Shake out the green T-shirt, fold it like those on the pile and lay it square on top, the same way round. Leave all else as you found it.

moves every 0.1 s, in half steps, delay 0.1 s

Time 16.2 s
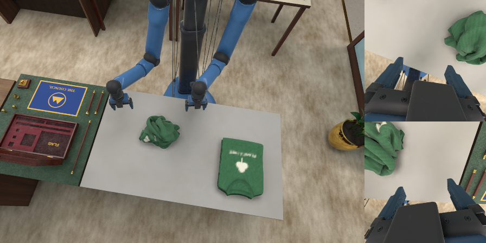C568 R429797392500600500400500490094e472760456 L538791389500600500400500490094e576756456

hold
B501496496
B502485484
B504472470
B506461459
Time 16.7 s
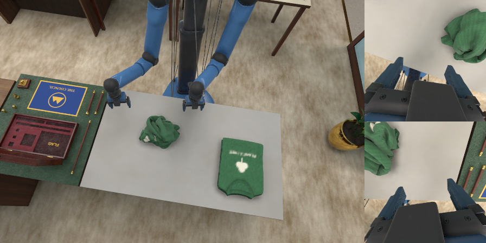C568 R420795397499600500400499495094e464760458 L528791388499600500400499495094e567756453

B507454453
B506452451
B505457454
B504466463
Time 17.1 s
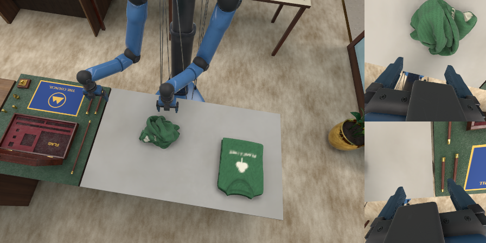C568 R382798411501600500400501510094e438760465 L487791387501600500400501510094e539756445

B503478475
B501491489
hold
hold
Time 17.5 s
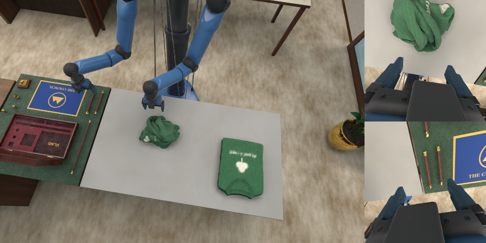C568 R373797417500600500401500514094e430760469 L478791389500600500401500514094e531756444

hold
R496502500 L496500500
hold
hold
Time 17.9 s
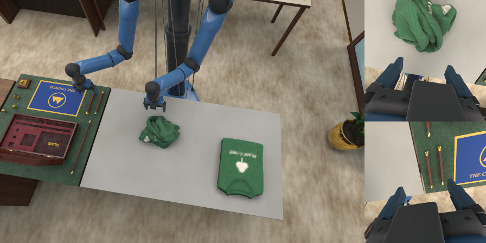C568 R373797417500600500401500514094e430760469 L478791388500600500401500514094e531756444

hold
hold
hold
L506500499500506500476
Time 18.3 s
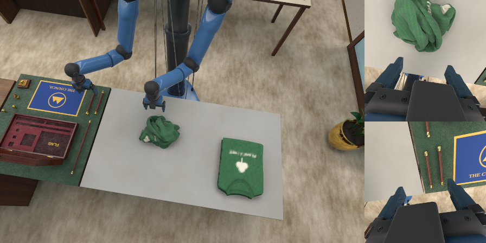C568 R374796417500600500401500514094e430760468 L478791388500600500401500514094e531756444

L512500498500512500500
L521500497500518500500
L529502495500524500500
L535506494500528500500
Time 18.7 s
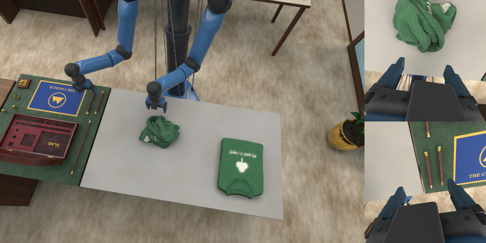C568 R373797417500600500401500514094e430760468 L483791387500600500404500528074e533757444

L538508494500532500500
L538508494500532500500
L535510494500532500500
L535514494499532498500
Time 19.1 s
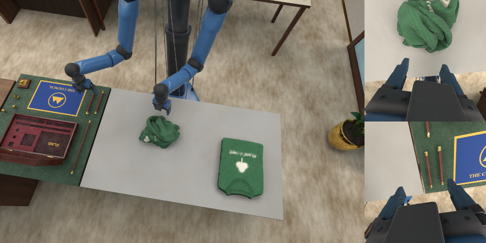C568 R374796417500600500401500514094e430760468 L491793386499600500414499550070e538759446

L534514495499532498500
L534516495500532500500
L532516496500532500500
L531518494500532500500
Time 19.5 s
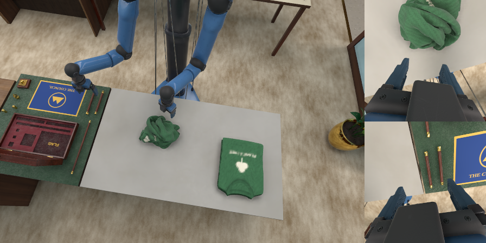C568 R373797417500600500401500514094e430760468 L498797385500600500427500568070e541760448

L531520494500532500500
L530520497500532500500
L529520498500534500500
L528522496500532500500
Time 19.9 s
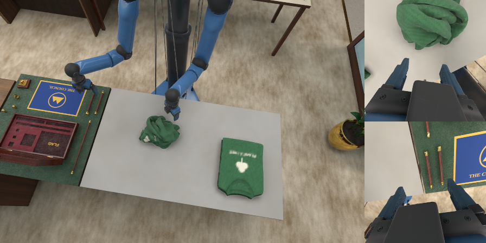C568 R373797417500600500401500514094e430760468 L505802384500600500449499586070e545761451

L528524496499532498500
L528530496499532498500
L526536497500532500500
L524540498500532500500
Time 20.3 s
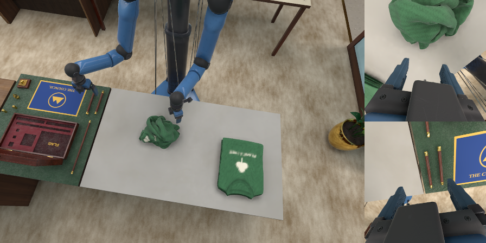C568 R373797417500600500401500514094e430760468 L511808383500600501472500596070e548762453

L523544496500532500500
L523550496500532500500
L521552497498532501500
L520550498498530501500
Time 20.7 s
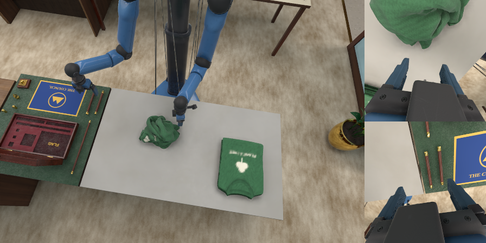C568 R373797417500600500401500514094e430760468 L516818382500600501494499600070e549762454

L517544497500526500500
L512534498500520500500
L508522498497514499500
L504510500
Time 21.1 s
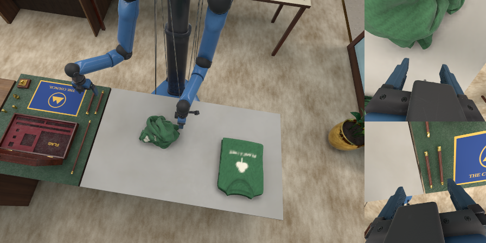C568 R373797417500600500401500514094e430760468 L519827381500600500513500599070e550763454

L501502502500502500500
hold
L500500500
L500502500500498500478
L493510499
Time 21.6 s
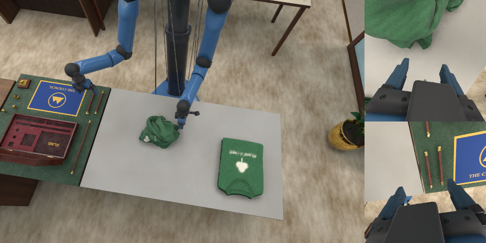C568 R373797417500600500401500514094e430760468 L519828382500600500514500599070e550763455

L484522500500500500500
L478540501
L476554502
L483560503
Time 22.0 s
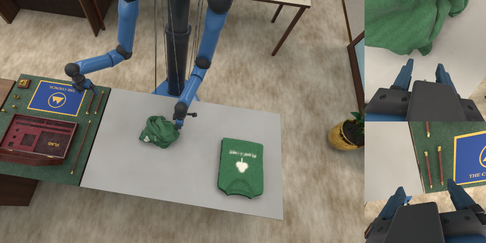C568 R373797417500600500401500514094e430760468 L515837382500600500514500599048e548762452

L491560500
L496548500
L497532499
L500514500
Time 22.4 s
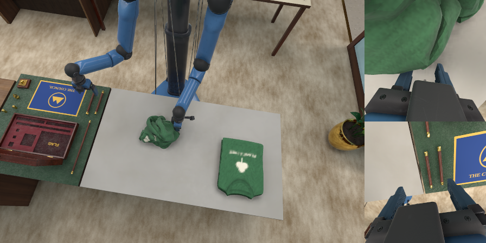C568 R373797417500600500401500514094e430760468 L513847382500600500514500599048e547761449

L501504502
hold
hold
hold
L500502500
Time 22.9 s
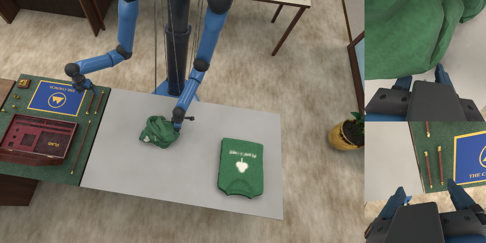C568 R373797417500600500401500514094e430760468 L513848382500600500514500599048e546761449

L500504500
L500504500
L500504500
L500504500
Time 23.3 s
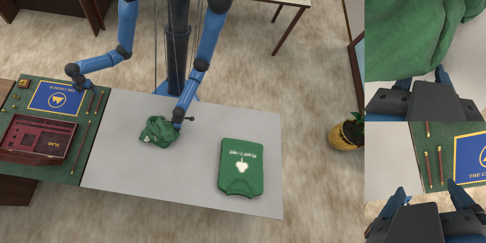C568 R373797417500600500401500514094e430760468 L513849382500600500514500599048e546761448

hold
hold
L501502502500500500460
L501502502502500499460
L501502502502500499460
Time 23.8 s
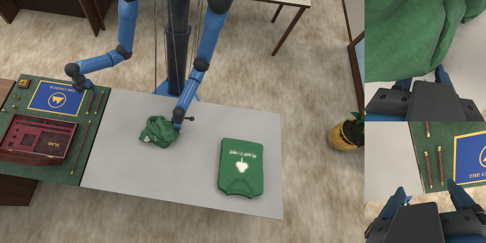C568 R373797417500600500401500514094e430760468 L513849382500600500514500599045e546761449

L500502500500500500462
hold
L500502500
L500504500
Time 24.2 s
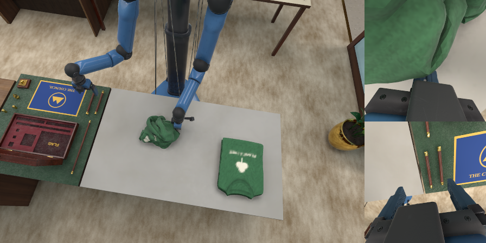C568 R373797417500600500401500514094e430760468 L513850382500600500514500599006e546761448

L500504500
L501506502
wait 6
L501504502
hold
L501506502
hold
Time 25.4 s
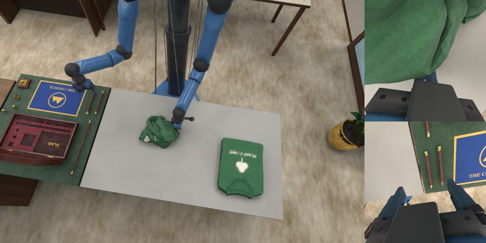C568 R373796417500600500401500514094e430760468 L513850382500600500514500599004e546761448

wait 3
L503494501
L504488502
L507476505
L511466507
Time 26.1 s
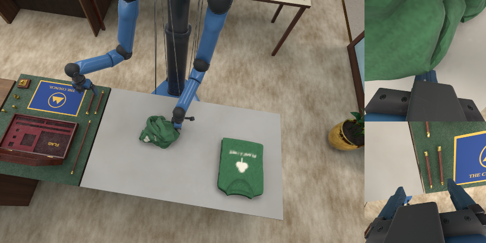C568 R373797417500600500401500514094e430760468 L514848382500600500514500599004e547761450

L517458509
L519458510
L522460510
L523462512
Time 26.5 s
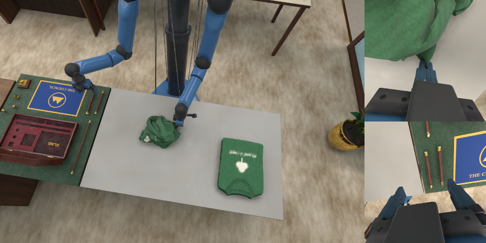C568 R373796417500600500401500514094e430760468 L518839384500600500514500599004e551763456

L526462513
L528464514
L534466515
L534468515
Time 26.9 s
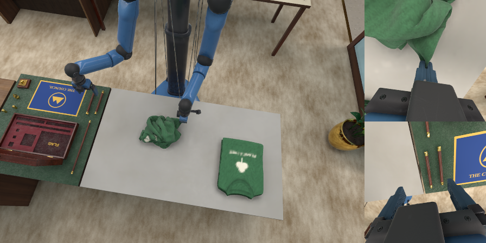C568 R373797417500600500401500514094e430760468 L524831387500600500514500599004e554764462

L535472517502502499500
L532476516
L525482511
L517488506
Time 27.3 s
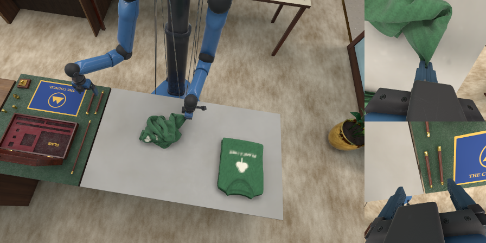C568 R373796417500600500401500514094e430760468 L531824390500600500515500599004e556765467

L509494504
hold
hold
hold
hold
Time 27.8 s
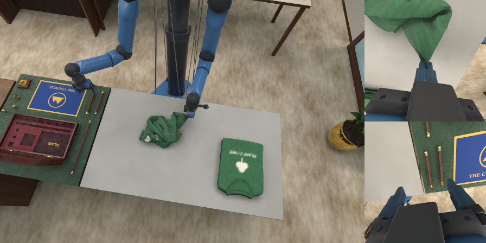C568 R373797417500600500401500514094e430760468 L533823391500600501515499599004e556765467

hold
R514500497500496500460 L503500501499500503500
R531500489500492500460 L505498501501500506500
R550500483500488500460 L511496503501500511500
R566502479500484500462 L515496503501500513500
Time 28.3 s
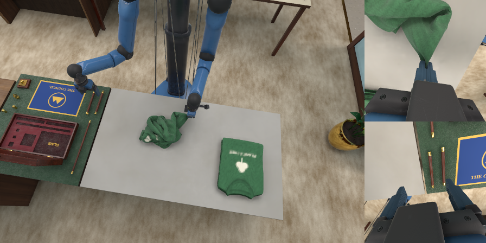C568 R378797415500600500400500510081e432761469 L533823391497600501515499599004e557765468

R580504475500482500500 L517496502502500515500
R587502471500480500500 L518496504504500516500
R587502471500478500500 L518496504504498516500
R587504471499478498500 L517496502503498517500
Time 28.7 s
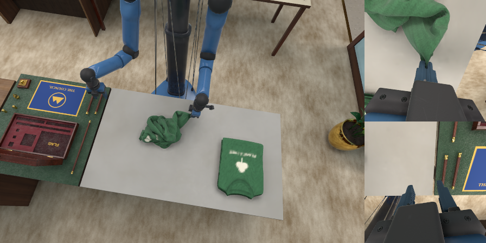C568 R399797409499600500400499493050e441763472 L538822392483599503515499599004e558765469

R587504471499478498500 L517496502503500517500
R589504470499478498500 L518494504503500517500
R589502470499480498500 L518494504503500517500
R589502470500480500500 L518494504503500517500
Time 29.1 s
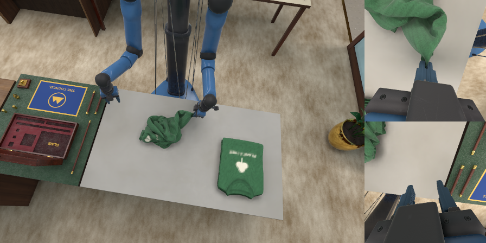C568 R418798402500600500403500476050e446763473 L542821392470595505515499599004e558765470

R587502471500478500500 L517494502502500515500
R587504471499478498500 L517494502502500515500
R589504470501480497500 L518494504503500517500
R589502470501478497500 L518494504503500517500
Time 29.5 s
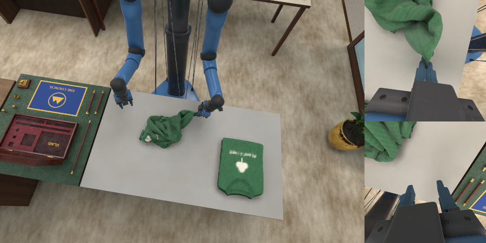C568 R438799396499600500408500461050e449763471 L546820393458591506515500599004e559765468

R586502469499478498500 L518494504503500517500
R586502469499478498500 L517494502503500517500
R589502470499480498500 L518494504503500517500
R589502470500480500500 L518492504503500517500
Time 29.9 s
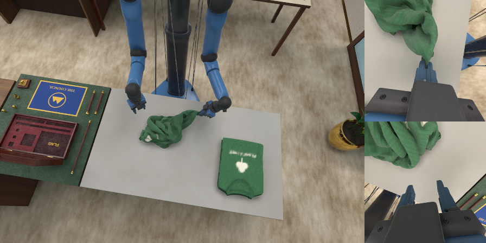C568 R458800389500600500416500446050e453762466 L550819394447584508515500599004e560764466

R581502472500480500500 L517494502503500517500
R571502476499482498500 L516494500502500515500
R554502481499486498500 L513494502501500511500
R535500489499492498500 L506496503501500506500
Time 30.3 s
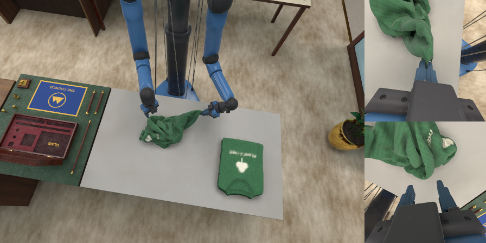C568 R474800384499600500424500435050e457760460 L553817394438578509515500599004e561764463

R518500495499496498500
hold
hold
hold
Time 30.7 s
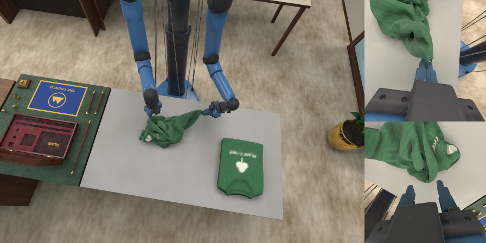C568 R476800383500600500425500434050e458760459 L553817394437577510515500599004e562764463

L502500499
hold
hold
hold
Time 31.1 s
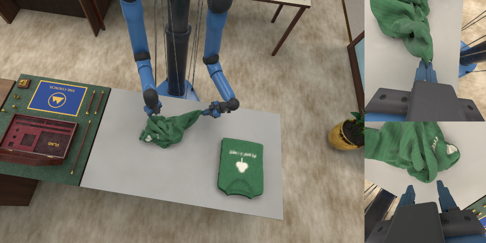C568 R476800383500600500425500434050e458760459 L554817394437577510515500599004e562764463

hold
R488500500499496498486
R474500499497490495500
R457506497495484491500
R444512495491478489500
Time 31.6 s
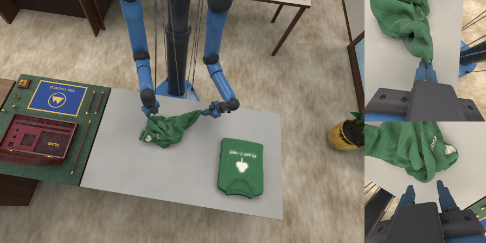C568 R471801383504600498430501428050e456761461 L554817394437577510515500599004e562764463

R441520494490474487500
R440526495490472487500
R445532492488470486500
R454538492488470486500
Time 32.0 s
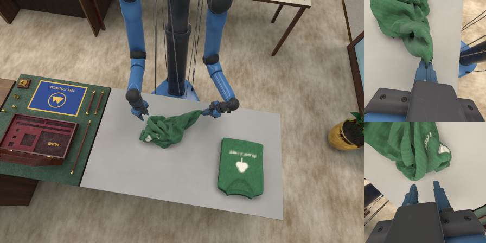C568 R458807381516598492448502415036e451762464 L554817394437577509515500599004e562764463

R461542492489472485500
R467544491491472484500
R472554491492474482500
R477564492493474479500
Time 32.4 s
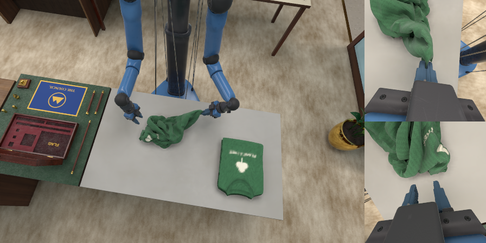C568 R450818379531595491467501405036e447761463 L554817394437577509515500599003e562764463

R482568492494476481500
R487566494495480482500
R494552494495484487500
R498536497496490493500
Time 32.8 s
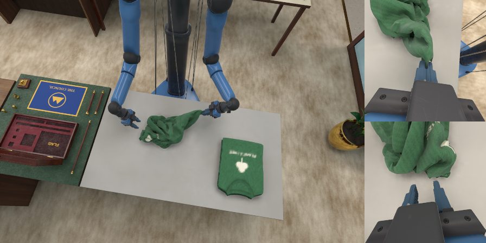C568 R447831378544589493482501402036e443759457 L554817394437577509515500599003e562764463

R499518498498496497500
hold
hold
hold
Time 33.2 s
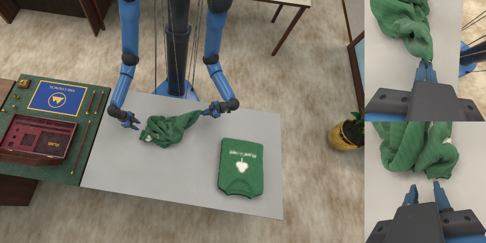C568 R447834377547588493485500401036e441758454 L554817394437577510515500599003e562764463

R503508501500500500494
R507516501
R512524498
R516532496
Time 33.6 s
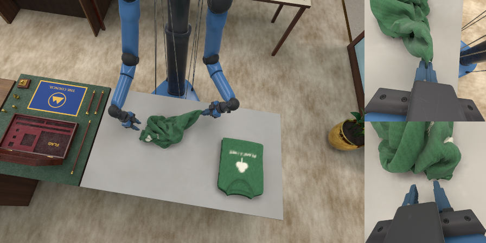C568 R449838377547588493485500401036e441757453 L554817394437577510515500599003e562764463

R516536496
R513534499
R509526500
R507518501
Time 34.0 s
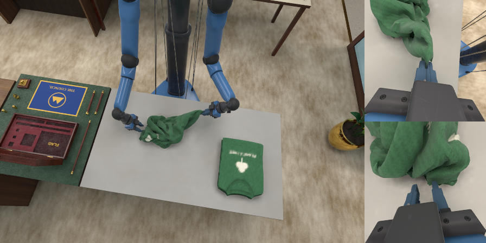C568 R452845376547588493485500401030e441755449 L554817394437577510515500599003e562764463

R503510501
R500502500
hold
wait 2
R500502500
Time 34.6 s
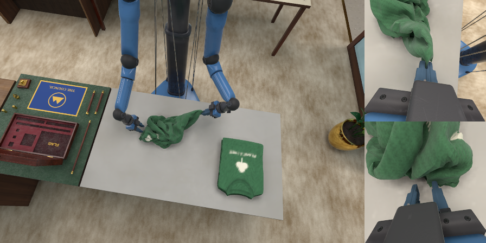C568 R452846376547588493485500401030e441755448 L554817394437577510515500599003e562764463

hold
hold
R500502500
hold
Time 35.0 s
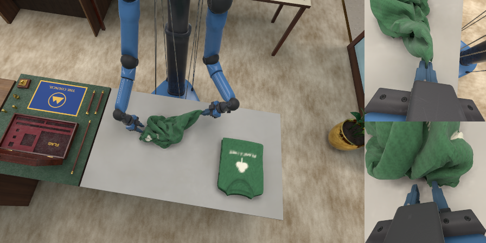C568 R452847376547588493485500401030e441755447 L554817394437577510515500599003e562764463

hold
hold
R501500502500500500470
hold
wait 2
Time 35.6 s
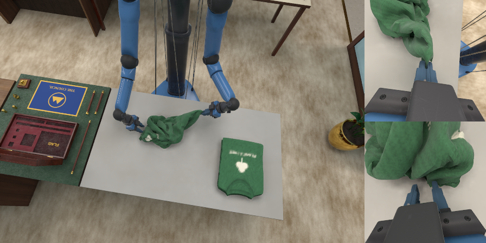C568 R452847376547588493485500401030e441755448 L554817394437577510515500599003e562764463

hold
hold
hold
R500500500
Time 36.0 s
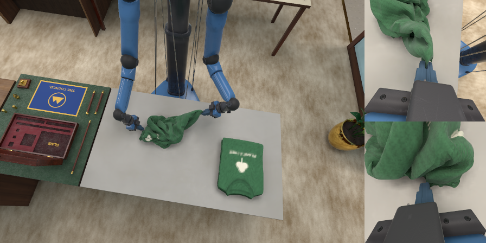C568 R452847376547588493485500401000e441755448 L554817394437577510515500599003e562764463

R500502500
hold
hold
R500502500
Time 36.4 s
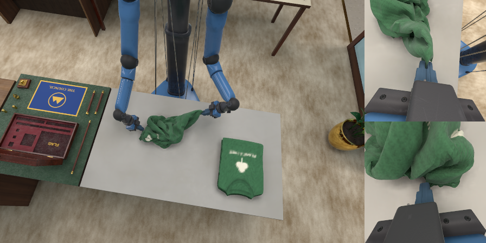C568 R452848376547588493485500401000e441755447 L554817394437577510515500599003e562764463

hold
hold
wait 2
R498494501500500504540
R497488499500500509540
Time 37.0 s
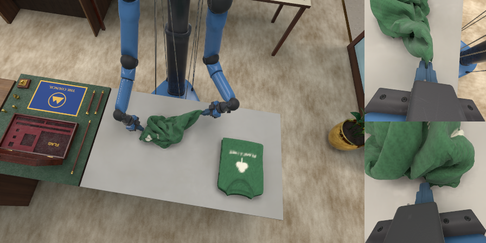C568 R452848376546588493485500401000e441755448 L554817394437577510515500599003e562764463

R497482499502498512540
R496480498503500517540
R497488499503500521540
R499496498504500523531
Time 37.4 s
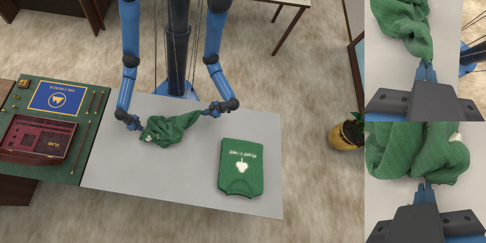C568 R451844376536593495485500401018e445757451 L554817394437577510515500599003e562764463

R502498496504500523500
R504500495504500523500
R503502498504500523500
R503502498504500523500
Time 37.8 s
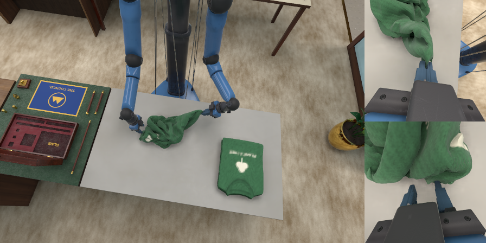C568 R452844375519598497485500401042e448757451 L554817394437577510515500599003e562764463

R503508498503500521500
R502516499502500520500
R500520500502500515500
R500520500500500509500
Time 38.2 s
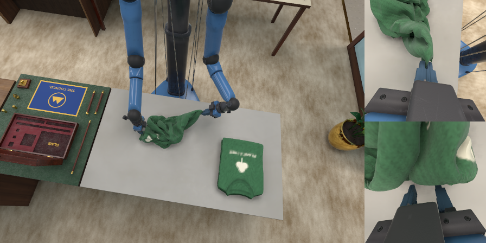C568 R452847375503600500485500401042e451756448 L554817394437577509515500599003e562764463

R501512502500500504500
hold
hold
hold
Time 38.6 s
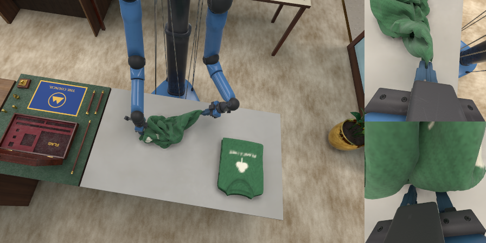C568 R452848375500600499485499401042e452755447 L554817394437577510515500599003e562764463

hold
R501504502
hold
hold
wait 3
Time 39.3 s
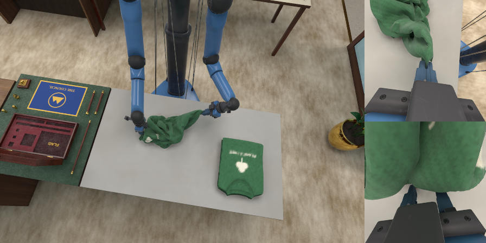C568 R452849375500600499485499401042e452755447 L554817394437577509515500599003e562764463

R501504502
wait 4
R499504503502500499460
R499502503502500499460
R501502502502498499460
R501504502503498501464
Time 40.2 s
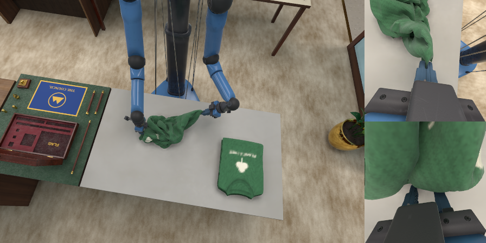C568 R452849375500600500486500401022e452755447 L554817394437577509515500599003e562764463

hold
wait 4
R501504502
hold
hold
